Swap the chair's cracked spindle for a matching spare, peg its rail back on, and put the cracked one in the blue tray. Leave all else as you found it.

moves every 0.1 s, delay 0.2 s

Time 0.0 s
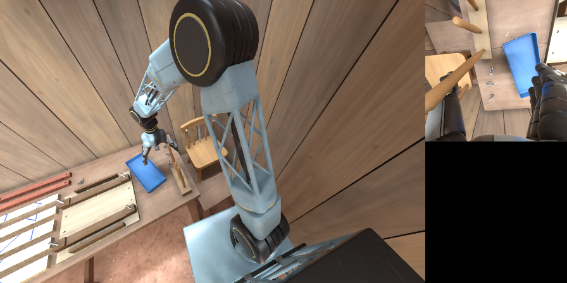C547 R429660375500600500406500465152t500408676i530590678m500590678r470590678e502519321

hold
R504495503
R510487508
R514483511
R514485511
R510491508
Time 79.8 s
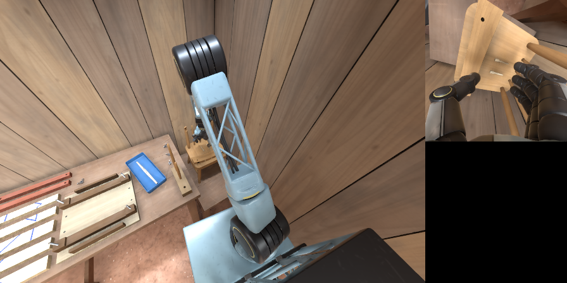C547 R488700427499599517431487571068t500454676i530545678m500545678r470545678e490539348

R506519484493514501500
R505512489495509501500
R502506494
hold
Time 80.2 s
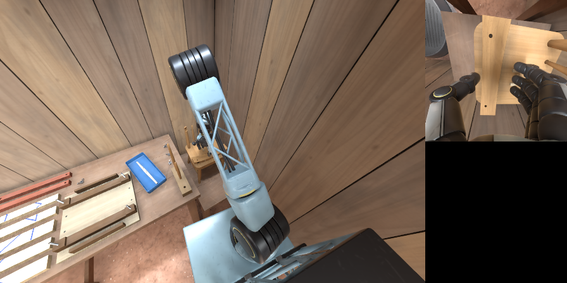C547 R490710418499600504452496587068t500454676i530545678m500545678r470545678e488544352

hold
hold
hold
R501508500
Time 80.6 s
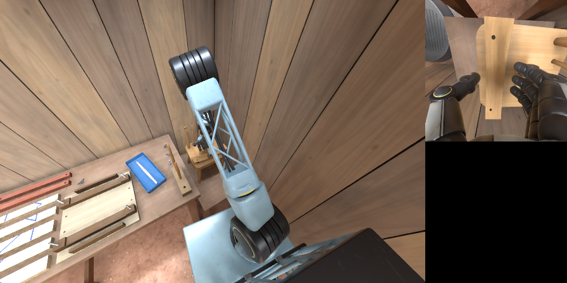C547 R490711417499600503453497588068t500454676i530545678m500545678r470545678e489544353

R501516500500500499500
R501520500
R500518500
R501516500
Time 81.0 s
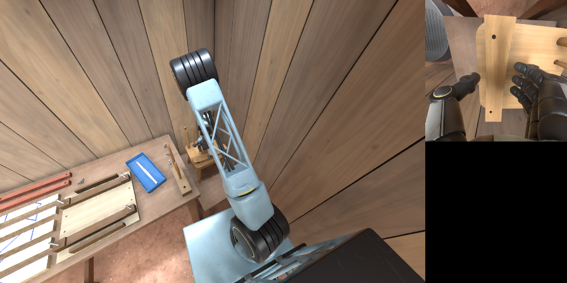C547 R491715417500600503453497588068t500454676i530545678m500545678r470545678e488548356

R501515500t500502500i500498500m500498500r500498500
R500513501i500499500m500499500r500499500
R499512500t500510498i500495499m500495499r500495499
R499508500t500502500i500497500m500497500r500497500
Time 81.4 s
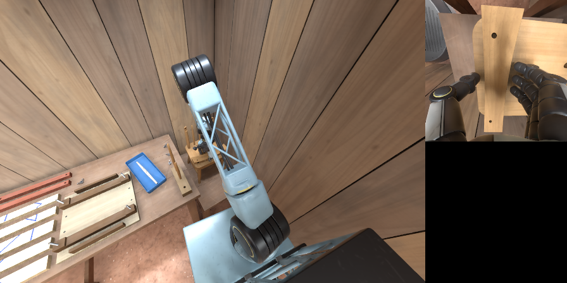C547 R491721417500600503453497588068t500454676i530545678m500545678r470545678e488551359

Rt500507499i500496500m500496500r500496500
Rt500498500i500500501m500499500r500500501
Rt500501500i500499500m500499500r500499500
Rt500504500i500496500m500496500r500496500
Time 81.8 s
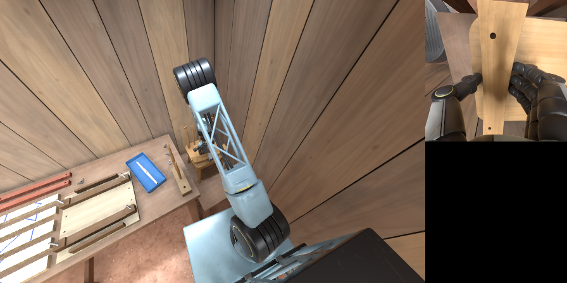C547 R491725418500600503453497588058t500460676i530540678m500541678r470541678e488553362

Ri500495500m500495500r500495500
Ri500495500m500495500r500495500
Rt500499500i500499500m500495500r500495500
Rt500504500i500498500m500498500r500498500
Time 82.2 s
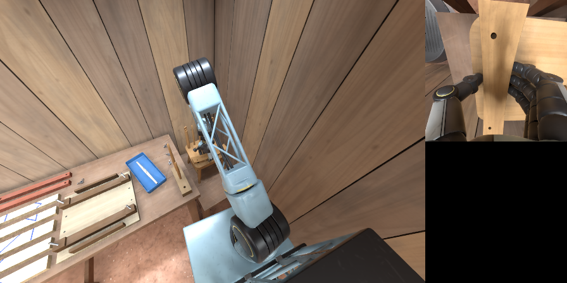C547 R491725417500600503453497588052t500461676i530537678m500536678r470536678e488553362

Rt500514497i500493499m500494499r500494499
Rt500523494i500489498m500490498r500490498
Rt500525492i500487497m500488497r500488497
Rt500525492i500486497m500486497r500486497
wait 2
R501489500
R501476500501501500500e498485484
R499463501504502501500e500475474
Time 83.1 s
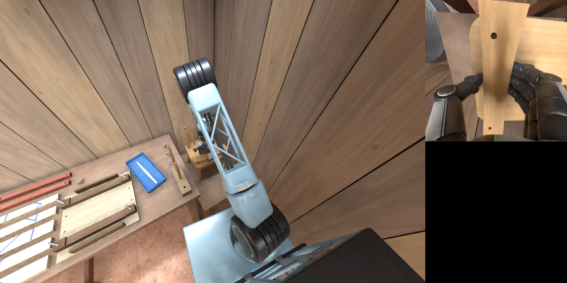C547 R491724417500600503453497588049t500464675i530536678m500536678r470536678e488552361

R496456503507504502500
R494454507513507504500
R493457510519510505500
R493464511521511506500
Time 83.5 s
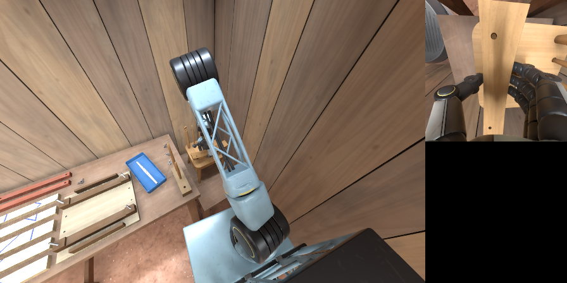C547 R490708419497599511457489590049t500464675i530536678m500536678r470536678e491539348

R494470511520511506500
R496474511519509506500
R495475509518507505500e536487497
R495474510518507506500e530490497
